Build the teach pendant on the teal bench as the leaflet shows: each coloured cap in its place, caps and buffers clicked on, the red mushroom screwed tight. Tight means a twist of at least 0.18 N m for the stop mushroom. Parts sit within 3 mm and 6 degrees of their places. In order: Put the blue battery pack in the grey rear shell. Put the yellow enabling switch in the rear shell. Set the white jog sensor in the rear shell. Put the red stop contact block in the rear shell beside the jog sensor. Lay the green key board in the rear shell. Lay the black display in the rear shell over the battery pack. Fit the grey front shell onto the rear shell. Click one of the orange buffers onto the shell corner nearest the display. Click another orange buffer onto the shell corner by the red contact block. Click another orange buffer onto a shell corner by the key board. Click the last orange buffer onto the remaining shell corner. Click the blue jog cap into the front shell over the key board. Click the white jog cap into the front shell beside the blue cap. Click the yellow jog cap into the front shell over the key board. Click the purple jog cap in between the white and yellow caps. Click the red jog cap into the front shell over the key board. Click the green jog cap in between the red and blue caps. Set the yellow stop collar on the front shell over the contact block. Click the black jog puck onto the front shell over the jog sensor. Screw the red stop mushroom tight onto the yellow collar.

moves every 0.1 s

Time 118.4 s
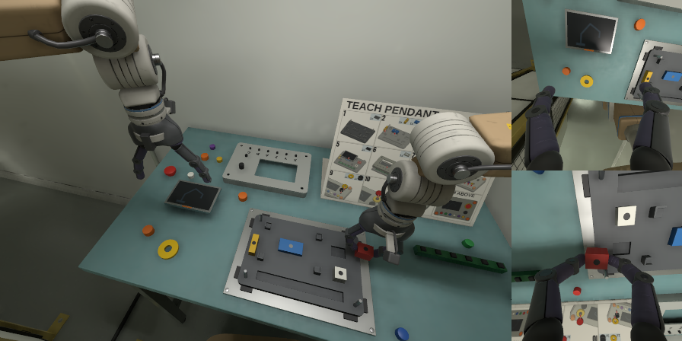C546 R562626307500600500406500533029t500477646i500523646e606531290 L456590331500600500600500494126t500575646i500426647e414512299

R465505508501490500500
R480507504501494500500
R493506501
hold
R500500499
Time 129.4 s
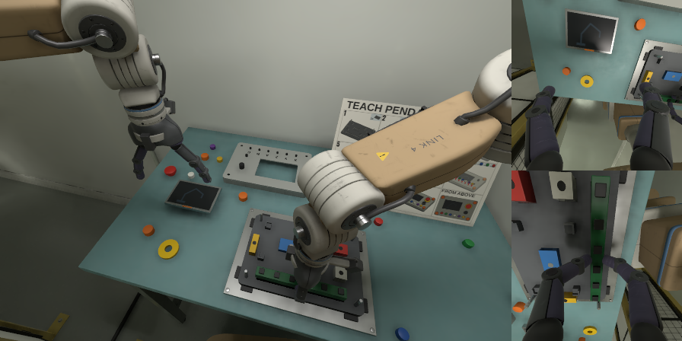C546 R525628290500600500476500403014t500485645i500515646e569529298 L456590331500600500600500494126t500575646i500426647e414512299

hold
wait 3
R502499499
R503499499
hold
hold
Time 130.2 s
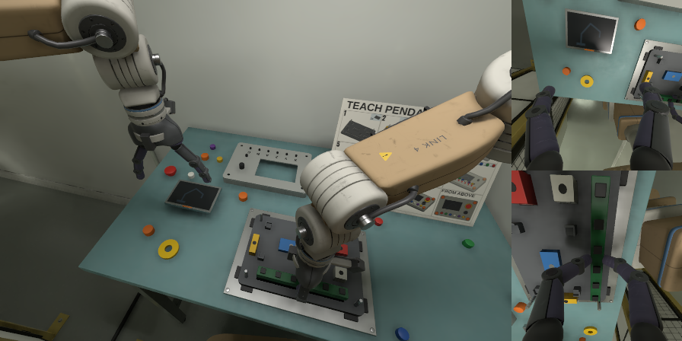C546 R526628290500600500476500403014t500485645i500515646e570529298 L456590331500600500600500494126t500575646i500426647e414512299

hold
R500504499500499500500
R501508499
R501509499
R501507499
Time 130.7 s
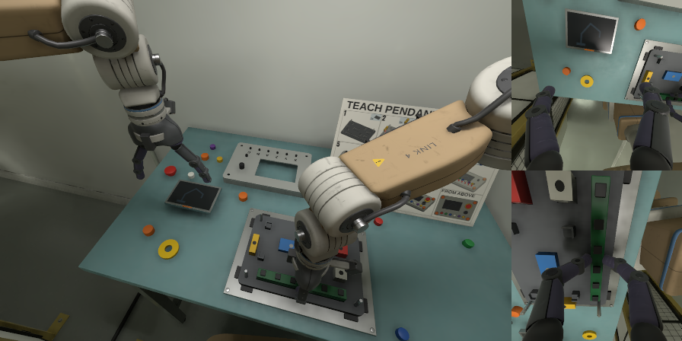C546 R526632290500600500477500403014t500485645i500515646e569532298 L456590331500600500600500494126t500575646i500426647e414512299

R500505499
R500504499
R501502499
R501500499
hold
hold
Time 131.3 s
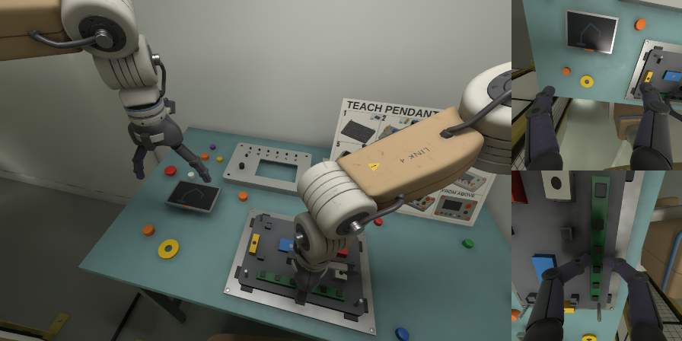C546 R526634290500600500477500403014t500485645i500515646e569533299 L456590331500600500600500494126t500575646i500426647e414512299

Rt500510496i500485494 L500503501500495500500t500488500i500512500e504500501
R501498499t500501500i500499500 L500508505500488500500t500490503i500513504e506499501
Rt500498500i500502500 L500513509500481500500t500498500i500502500e508501502
R500497499t500496500i500504500 L499517511501475500500t500500499i500501499e509503504
R500491499t500493500i500507500 L499521513501472500500t500500498i500499498e511503504
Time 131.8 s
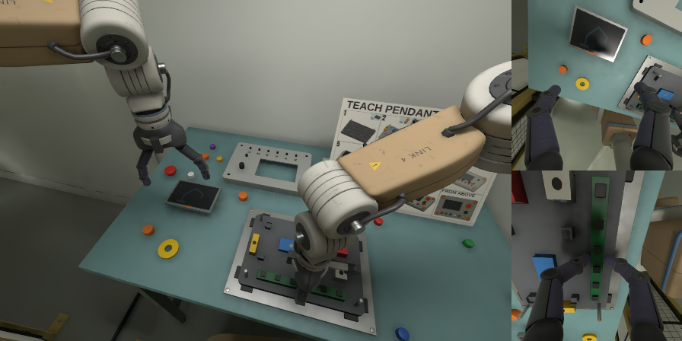C546 R526633290500600500477500403019t500482646i500518647e569533299 L455596335500600499598500520116t500567647i500435648e416512300

R500482499t500493500 L499521514501471500500t500498499i500501499e511507505
R501472499 L499521514501471500500t500496500i500502500e510516508
R501465499 L498521513500471500500t500484502i500524502e508521509
R501469499 L498521514500471500500t500498500i500502500e508521508
R500478499 L498522514501471500500t500492501i500513501
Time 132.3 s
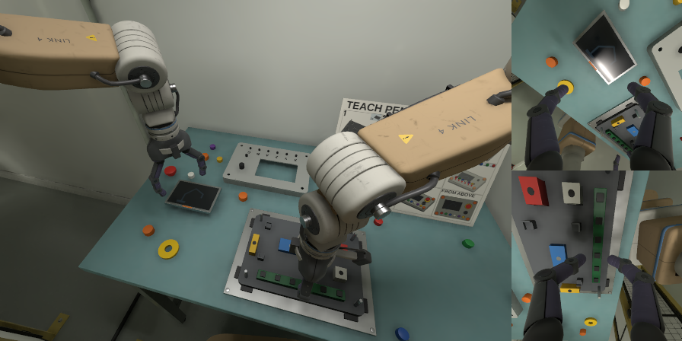C546 R526620290500600500477500403032t500475646i500524647e571523297 L454608343500600499574501567091t500556647i500448649e421520304

R500489499 L499521514501471500500t500507499i500490498
R501495499 L499521513501471500500t500505499
L499520513501473500500
L499518511501475500500
L499513508501482500500
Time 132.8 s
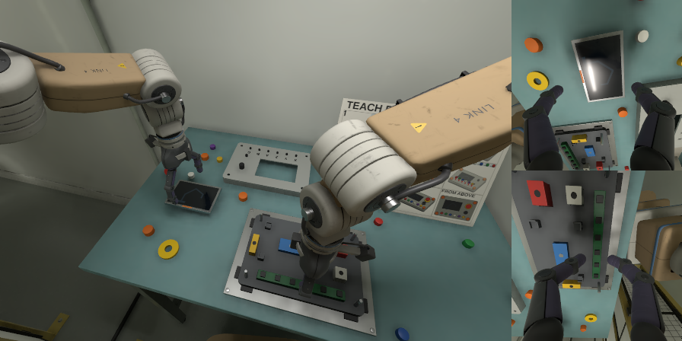C546 R526617290500600500477500403032t500475646i500524647e572521296 L453619350501600499532500595107t500562646i500439647e426531307

L500508504501489501500
L500502501501495501500
hold
hold
L500499498500500500500
hold
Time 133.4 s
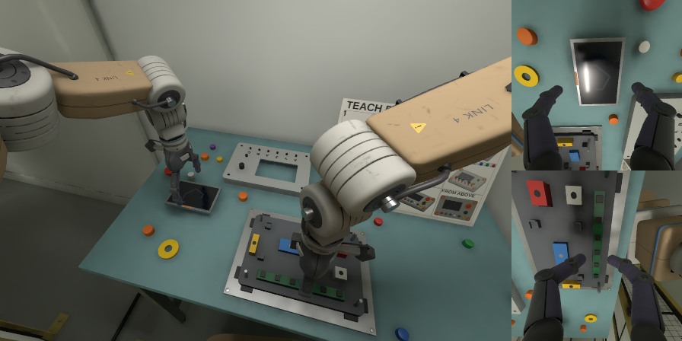C546 R526617290500600500477500403032t500475646i500524647e572521296 L453622352500600500522500598107t500562646i500438647e428533307

L501503498
L501512499500501500500
L500520500
L500524500500501500500
L500523499
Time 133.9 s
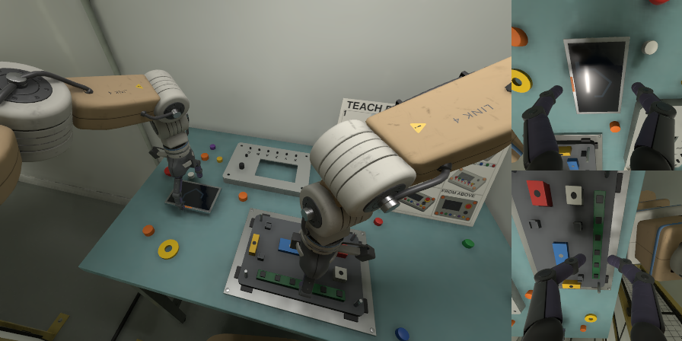C546 R526617290500600500477500403032t500475646i500524647e572521296 L453630353500600499523501597107t500562646i500438647e431539307

L500518499501501500500
L500510499
L500503498
hold
hold
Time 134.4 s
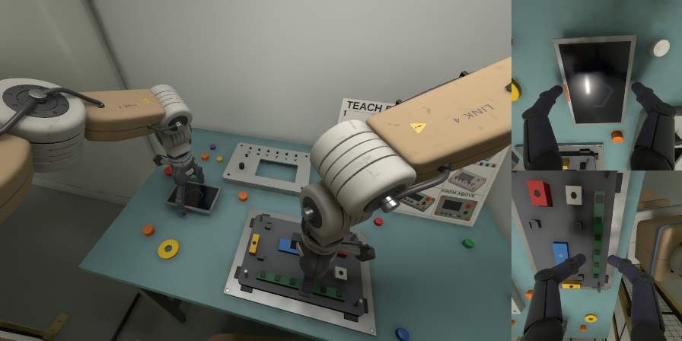C546 R526617290500600500477500403032t500475646i500524647e572521296 L453635353500600500524500597107t500562646i500438647e432542307

hold
hold
L500498497
L501497496
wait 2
Lt500498500i500501500
Lt500493500i500504500
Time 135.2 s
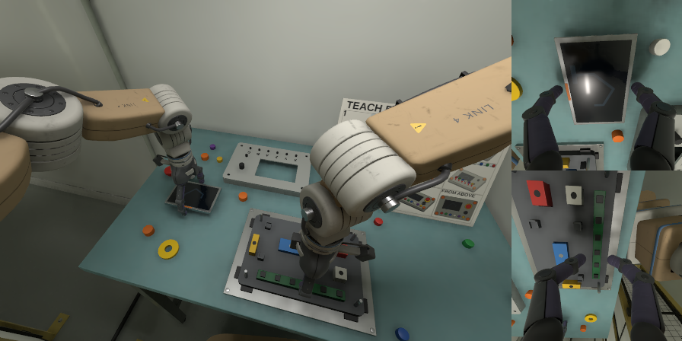C546 R526617290500600500477500403032t500475646i500524647e572521296 L453635353500600500524500597106t500561646i500439647e431542307

Lt500494500
Li500505500
Lt500503500i500505500
Lt500504500i500505500
Li500505500
Li500505500
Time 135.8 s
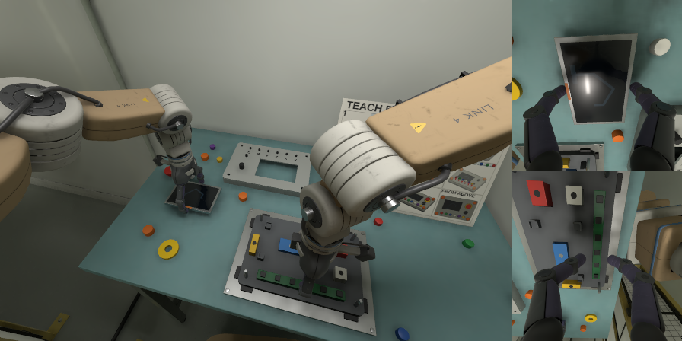C546 R526617290500600500477500403032t500475646i500524647e572521296 L453635353500600500524500597097t500560646i500446647e431542307

Lt500497500i500501500
Lt500490501i500510501
Lt500482500i500522499
Lt500475500i500535496
Lt500476499i500535495
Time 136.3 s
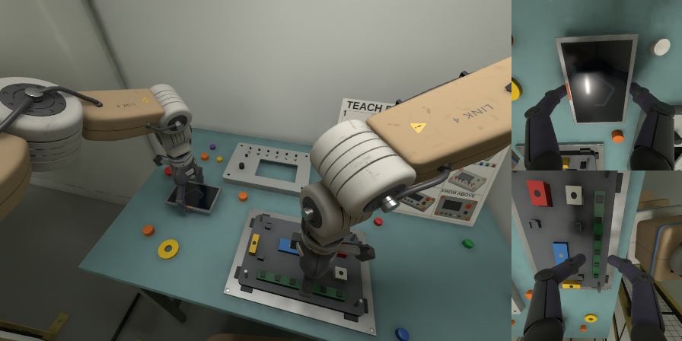C546 R526617290500600500477500403032t500475646i500524647e572521296 L453635353500600500524500597090t500556646i500449647e431542307

L501493496t500474498i500538494
L501485494
L500481487500495500500
L499480477500488500500i500537494
L499484468499484500500
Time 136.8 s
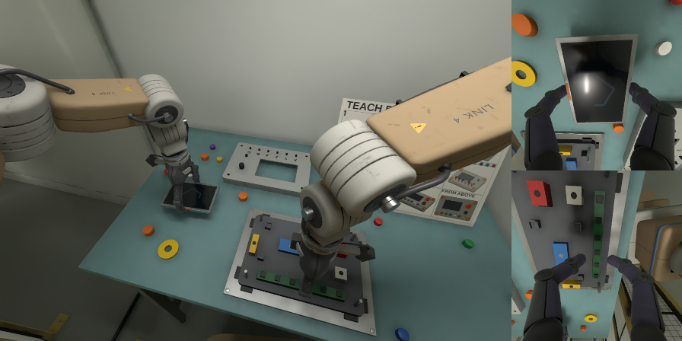C546 R526617290500600500477500403032t500475646i500524647e572521296 L453628346500600501513499599089t500555646i500449647e424537307

L499488463499483500500e474489496
L499490461499482500500e477488495
L500491461499481500500e481489495
L500491461499481500500e486491495
L500492461498482500500e487493495
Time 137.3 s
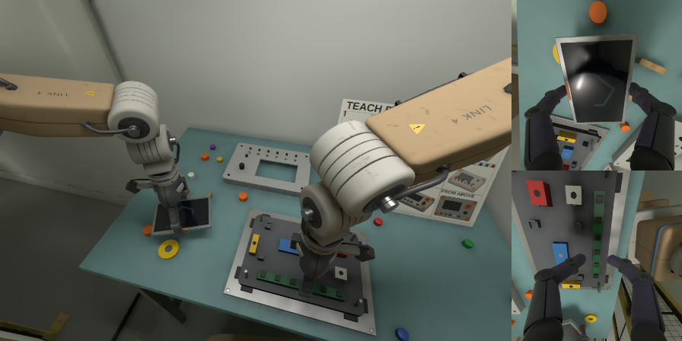C546 R526617290500600500477500403032t500475646i500524647e572521296 L453624327500600501479499598089t500555646i500449647e411532304

L500492461499482500500e488492495
L500492461499482500500e493491496
L500491461498481500500e493491496
L500492462498482500500
L500493465499484500500
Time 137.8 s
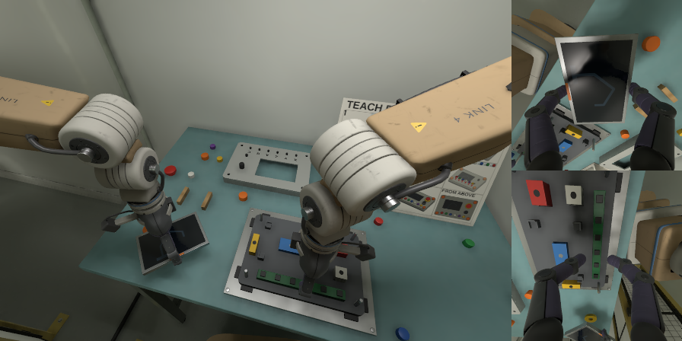C546 R526617290500600500477500403032t500475646i500524647e572521296 L453620307500600500449500586089t500555646i500449647e406527301

L501493473499487500500e498496499
L500495482498492500500e502495499
Le502495499
hold
L501498499500500500500
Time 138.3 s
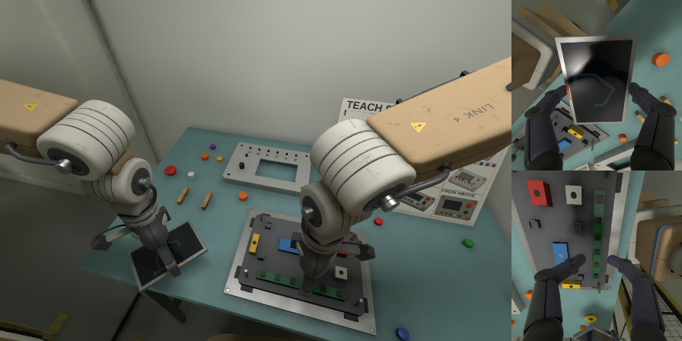C546 R526617290500600500477500403032t500475646i500524647e572521296 L453619301500600499441501581089t500555646i500449647e405525301

hold
hold
B500500497
B500500489
B500501479
B500502469
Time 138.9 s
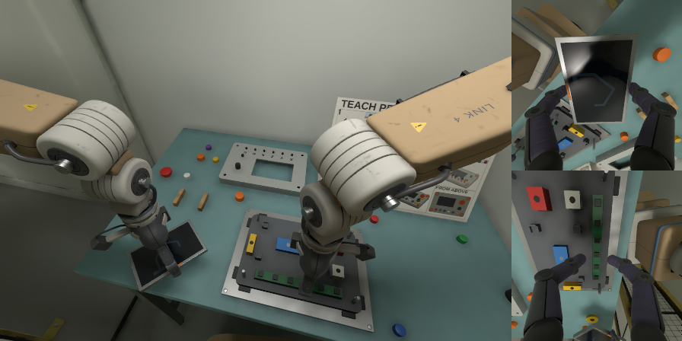C546 R526617290500600500477500403032t500475646i500524647e572521296 L453619301501600499441501580089t500555646i500449647e405525301

B500502458
B500502449
B499503441
B499504433
L501498498 B500504426
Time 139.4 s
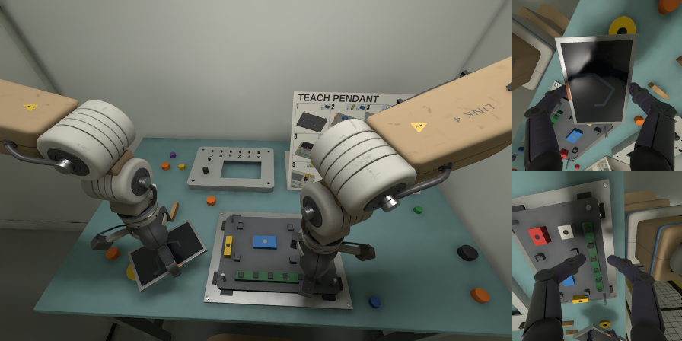C546 R526617290500600500477500403032t500475646i500524647e572521296 L453619301500600499441501580089t500555646i500449647e405525301

B500504422
B500504420
B500504417
B500504419
B500504420
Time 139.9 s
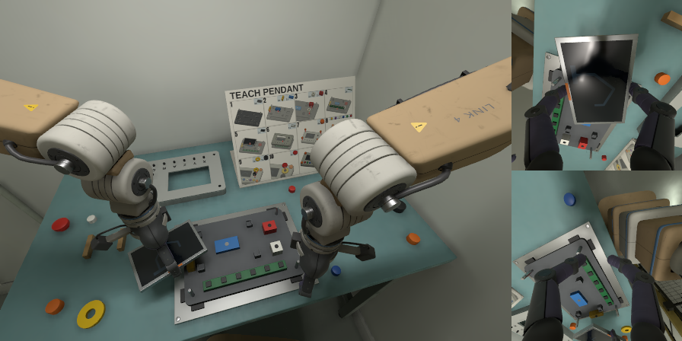C546 R526617290500600500477500403032t500475646i500524647e572521296 L453619301500600499441501580089t500555646i500449647e405525301

B500504422
B499504428
B499504433
B500503440
B500503449
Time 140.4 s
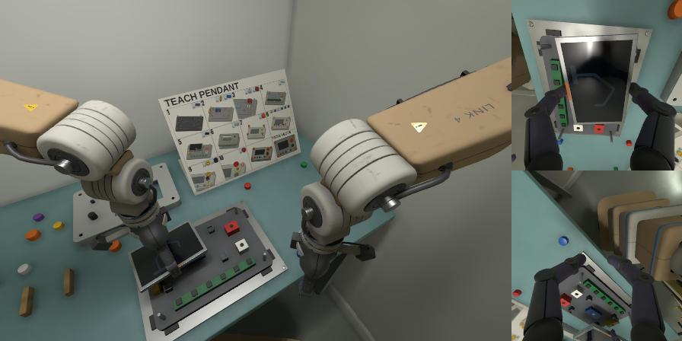C546 R526617290500600500477500403032t500475646i500524647e572521297 L453619301500600499441501580089t500555646i500449647e406525301

B500502457
B500502467
B500501479
B500501489
hold
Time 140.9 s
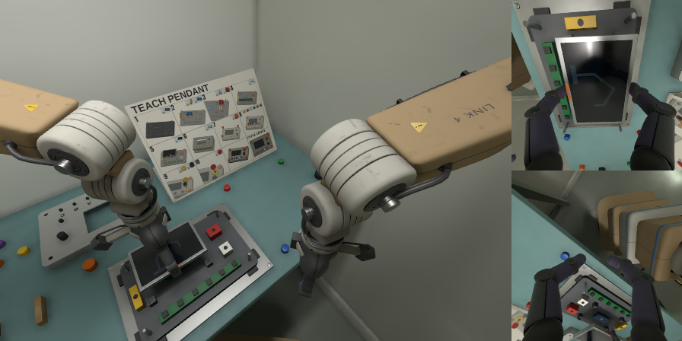C546 R526617290500600500477500403032t500475646i500524647e572521296 L453619301500600499441501580089t500555646i500449647e405525301

hold
hold
hold
L501504498
L501510497500499500500
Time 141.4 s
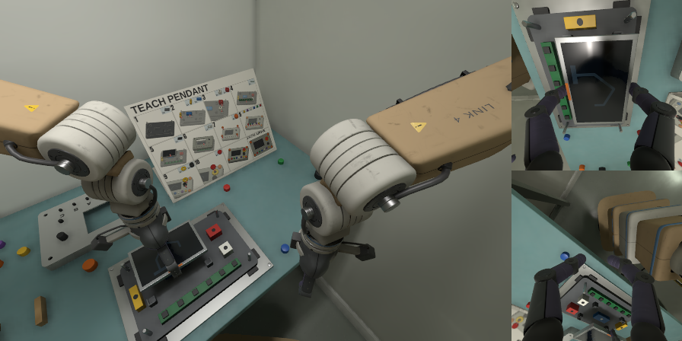C546 R526617290500600500477500403032t500475646i500524647e572521296 L453620301501600499441501580089t500555646i500449647e406526301

L500514496
L500515496
L501515496501499500500
L501514496
L501510497500499500500
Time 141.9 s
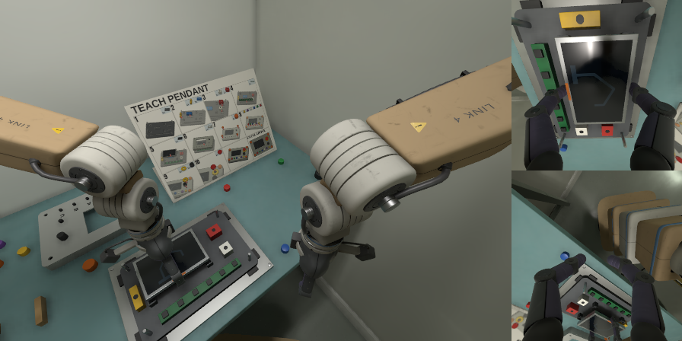C546 R526617290500600500477500403032t500475646i500524647e572521296 L453629300500600499439501579089t500555646i500449647e407533303

L501506499
L500504499
L500503499
hold
hold
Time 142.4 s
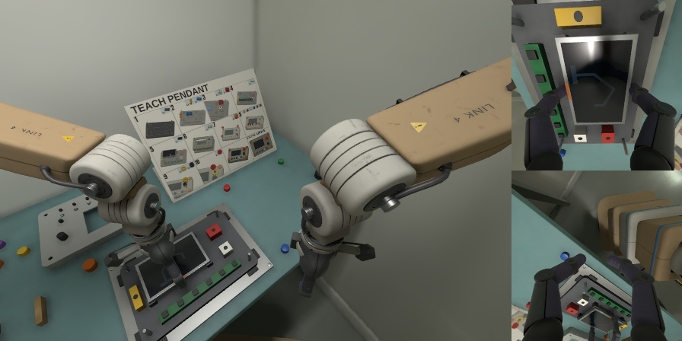C546 R526617290500600500477500403032t500475646i500524647e572521296 L453632300500600499439501579089t500555646i500449647e407535303

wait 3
Lt500487500i500519499
Lt500499500i500500501
Lt500502500i500498500
L501497499t500504500i500497500
L500489499t500509500i500491500
L497481500500499500500t500511500i500486500
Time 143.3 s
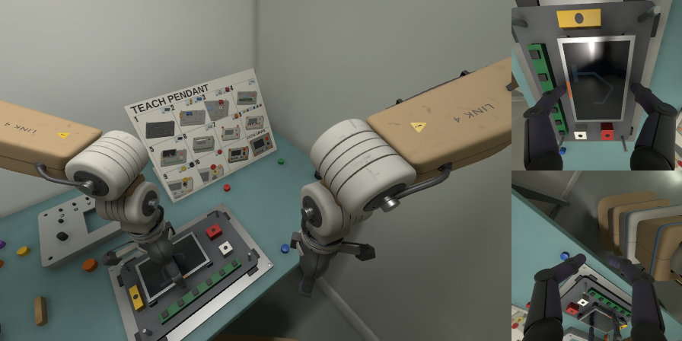C546 R526617290500600500477500403032t500475646i500524647e572521296 L452629300501600499439501579105t500563646i500441647e406534303

L485479504500492500500t500506500i500490499
L471482508500484500500i500496499
L459488512500478500500e460492478
L454495514500475501500t500499500e463497477
L453497514500475501500e464501475
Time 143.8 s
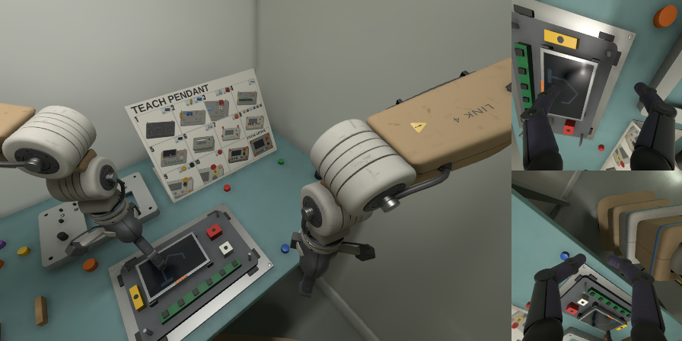C546 R526617290500600500477500403032t500475646i500524647e572521297 L434623306501600499416501554115t500566646i500435646e391529294

L451497515500474501500e465504473
L452496515501474501500e471503474
L453497514501474501500e476502476
L452497515500474501500
L452497515500475501500
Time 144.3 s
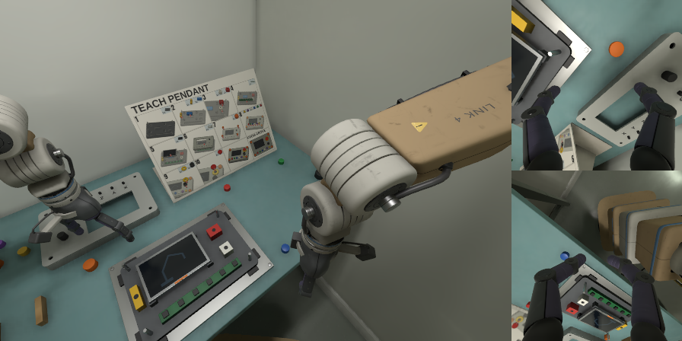C546 R526617290500600500477500403032t500475646i500524647e572521297 L408622314501600499400501509115t500566646i500435646e375531280

L452496515501475501500
L452496515501474501500
L453496515500474501500
L453497514500474502500
L454497515501475502500
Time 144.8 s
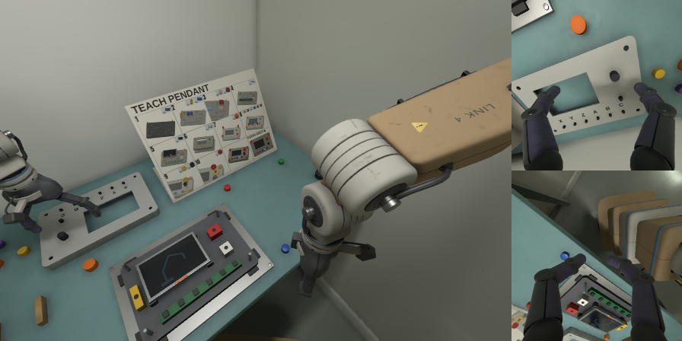C546 R526617290500600500477500403032t500475646i500524647e573521297 L382621322501600499407501462115t500566646i500435646e371533274

L457496514501477501500e505498507
L466496511500482501500
L478497507500488502500
L490498503501494502500
L498498500501498501500
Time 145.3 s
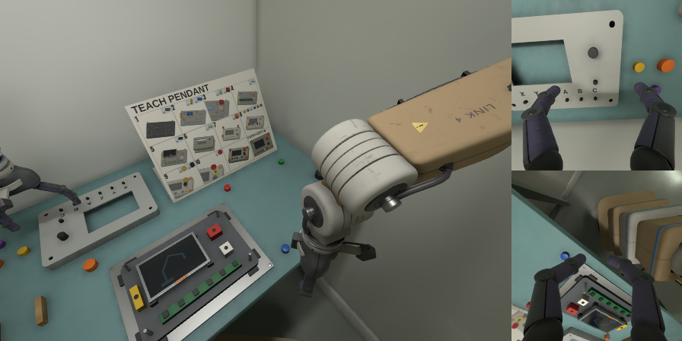C546 R526617290500600500477500403032t500475646i500524647e573521296 L368621327500600500419500441115t500566646i500435646e373533276

hold
hold
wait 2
L502498500
L503498500
hold
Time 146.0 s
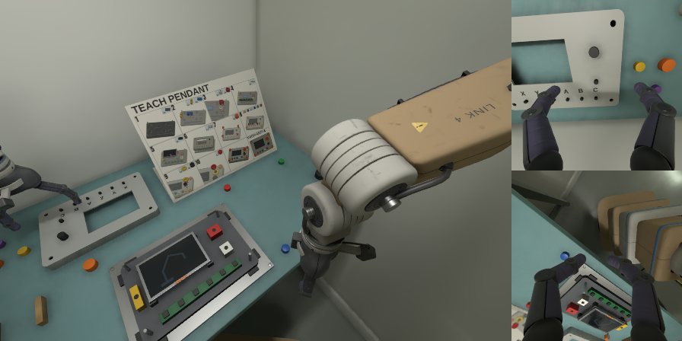C546 R526617290500600500477500403032t500475646i500524647e573521296 L369621327500600500419500441115t500566646i500435646e373533276

hold
hold
L501507498
L502516498500499500500
L503524498
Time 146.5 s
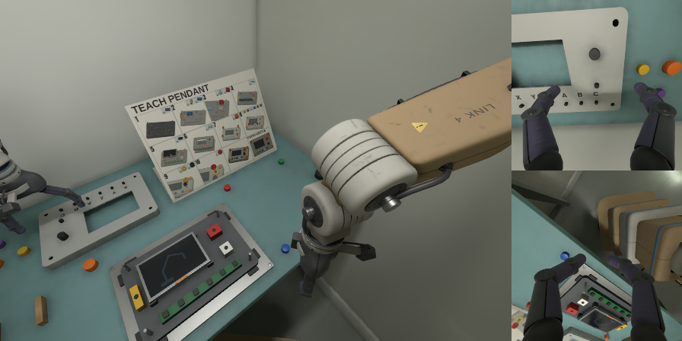C546 R526617290500600500477500403032t500475646i500524647e573521297 L369626327500600500420500440115t500566646i500435646e373534277

L503526497500498500500
L502521497
L502513498
hold
L501500499
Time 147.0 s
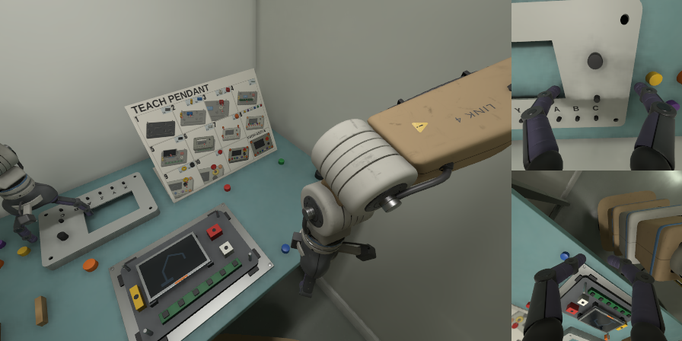C546 R526617290500600500477500403032t500475646i500524647e573521296 L370634327500600500421500439115t500566646i500435646e374539278

L501498499
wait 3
Lt500495500i500506500
hold
Lt500496500i500506500
Lt500498500i500506500
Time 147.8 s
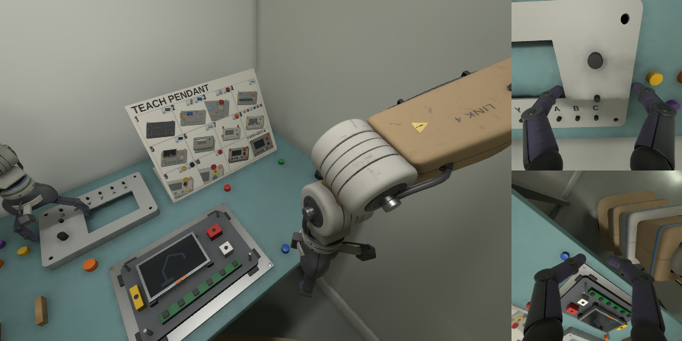C546 R526617290500600500477500403032t500475646i500524647e573521296 L370634327500600500421500439104t500561646i500440646e374539278

Lt500498500i500506500
Lt500498500i500501500
Lt500501501i500502501
Lt500490502i500518501
Lt500478501i500535498
Lt500470499i500545494
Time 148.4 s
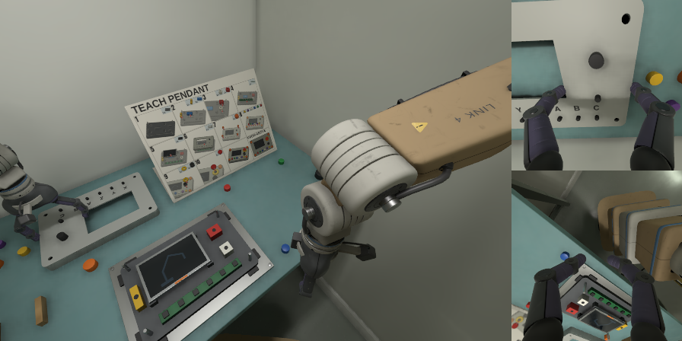C546 R526617290500600500477500403032t500475646i500524647e573521296 L370634327500600500421500439097t500559647i500445647e374539278

L501493498
L501483498t500469498i500546493
L504472497
L509463493
L512463489501502500500
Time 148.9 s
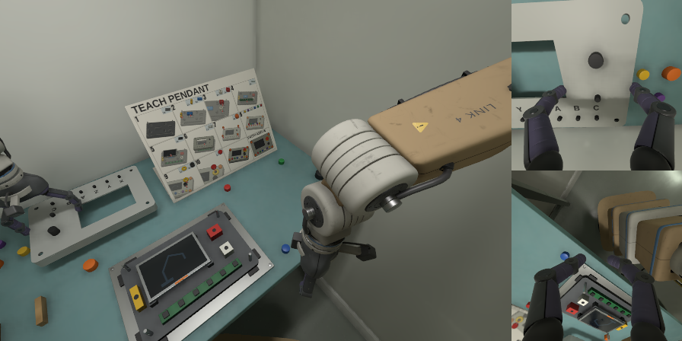C546 R526617290500600500477500403032t500475646i500524647e573521296 L372623325499600500420500439096t500558646i500445647e372535275

L513471488500506500500
L514479488500510499500
L514484488500515499500
L515486487500518499500e497493493
L516488485500519499500
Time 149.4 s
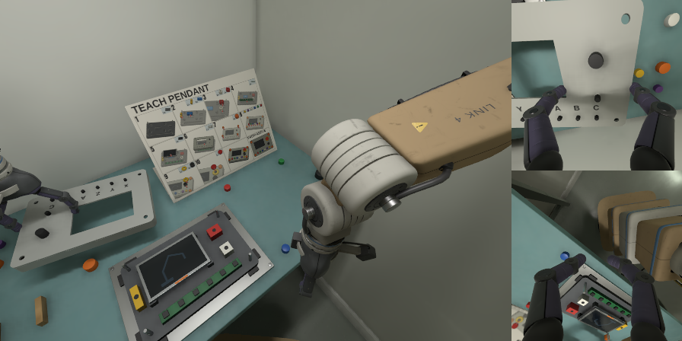C546 R526617290500600500477500403032t500475646i500524647e573521296 L379614319499600500408499460096t500558646i500445647e369531269

L518489484500520499500
L519490483500520499500e498496494
L521491482500520499500e498493493
L522493480499519499500
L523494479499518499500
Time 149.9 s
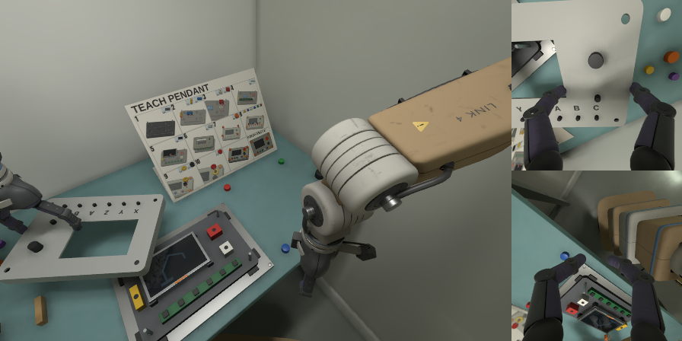C546 R526617290500600500477500403032t500475646i500524647e573521297 L389611310499600500400499495096t500558646i500445647e367528265

L525495479500519499500
L525497478500520499500
L523497480499519499500
L523497482499518499500
L523498483499519499500
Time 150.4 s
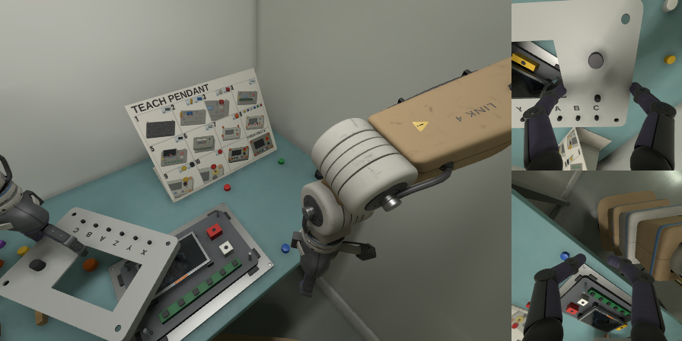C546 R526617291500600500477500403032t500475646i500524647e573521297 L401610300499600501405498530096t500558646i500445647e366528264

L524498484499520499500
L524498486499519499500
L524498488499519498500
L524498489500519498500
L523497490500519499500
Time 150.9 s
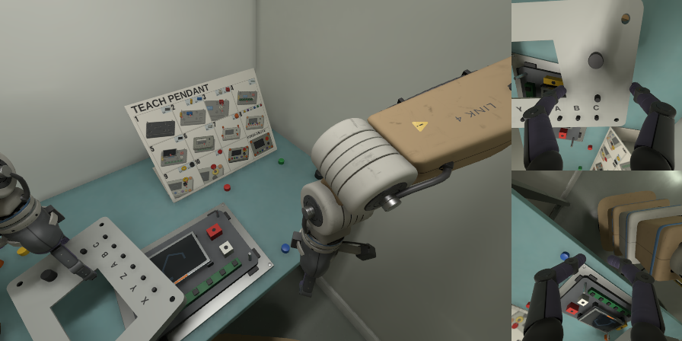C546 R526617291500600500477500403032t500475646i500524647e573521297 L413610294499600501421499562096t500558646i500445647e369526269

L524497491499519499500e514490517
L525498493499519499500e514489518
L525498495499519499500e517490519
L526498496499520499500e524476519
L526498497499520499500e538452516
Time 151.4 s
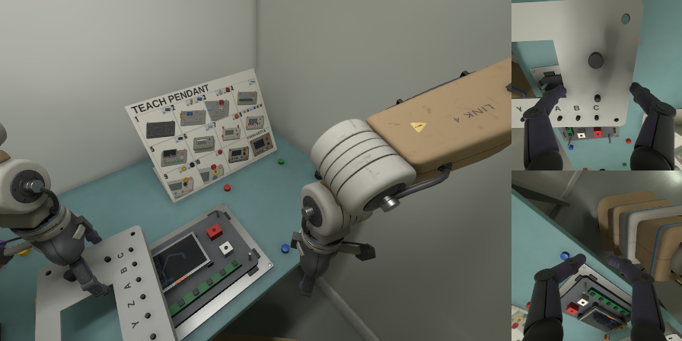C546 R526617291500600500477500403032t500475646i500524647e573521297 L426611292499600500449499586096t500558646i500445647e379518280

L524497499500518499500e538458513
L524496501500518499500e527484513
L525497502499519499500e516505516
L525498503499520499500e515513518
L526498505499519499500
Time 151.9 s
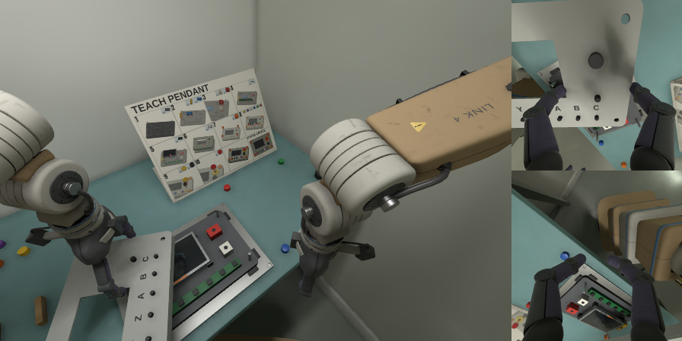C546 R526617291500600500477500403032t500475646i500524647e572521297 L438611293500600501482499598096t500558646i500445647e394510289

L527498506499519500500
L527497507500519500500
L527497509500520499500
L525498510499519499500
L526498511499519500500
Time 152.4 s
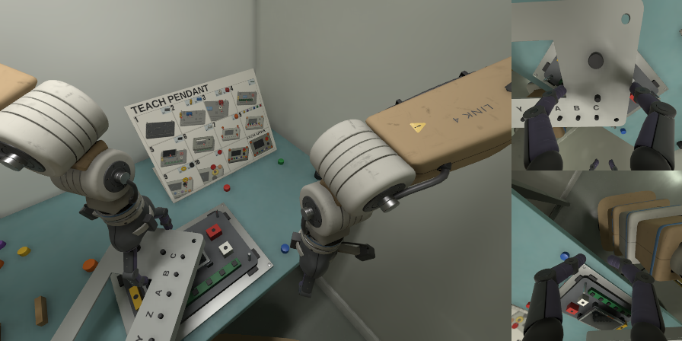C546 R526617290500600500477500403032t500475646i500524647e572521297 L452611299500600500517500599096t500558646i500445647e406510296

L527498511500519500500
L527498512500519500500
L526498511500519500500
L526497511500519500500e525500505
L527497512500519500500e526499504
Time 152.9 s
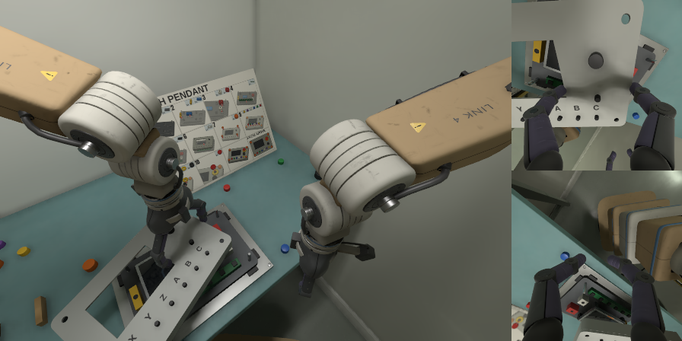C546 R526617290500600500477500403032t500475646i500524647e572521296 L466610305500600501550500586096t500558646i500445647e420510300

L527498512499519500500e527499503
L525499511500519500500
L524501511500519500500
L521505509500517500500
L517511507500514500500
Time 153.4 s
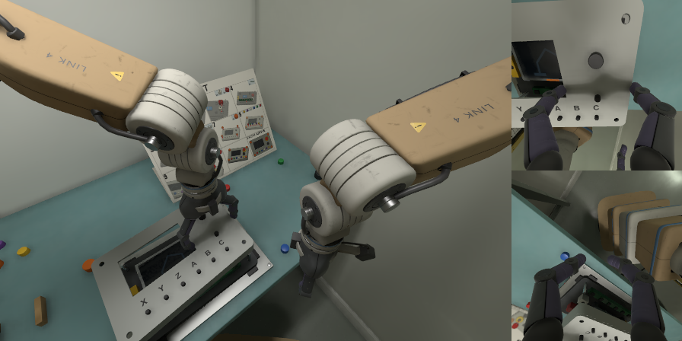C546 R526617290500600500477500403032t500475646i500524647e572521296 L478613312500600500576500565096t500558646i500445647e432511301

L512514504500509500500
L507515502
L503511501
L500505499
hold
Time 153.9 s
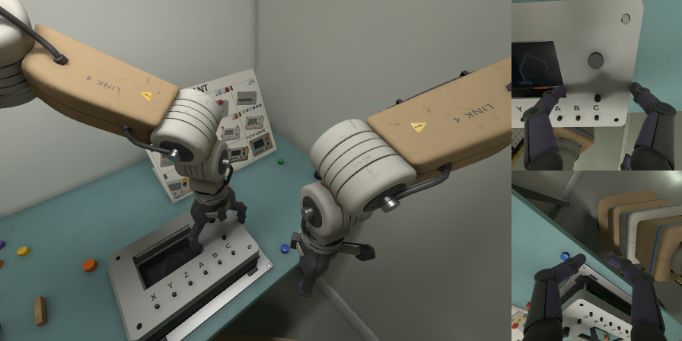C546 R526617290500600500477500403032t500475646i500524647e572521296 L481619313500600500580500561096t500558646i500445647e437516303

hold
hold
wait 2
L499498499
L498498499499500501500
hold
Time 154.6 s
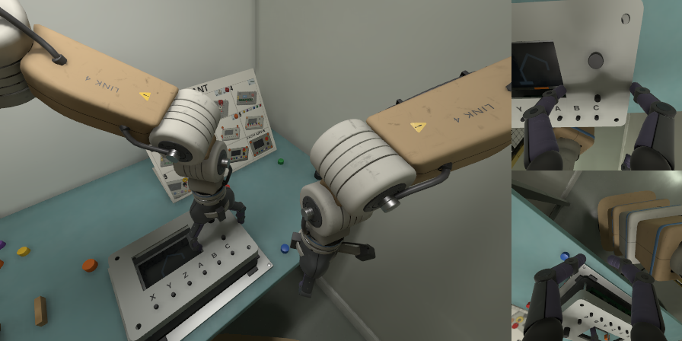C546 R526617290500600500477500403032t500475646i500524647e572521296 L480619313500600500579500561096t500558646i500445647e437516303

hold
hold
L500505498
L499512497
L499513497500499501500
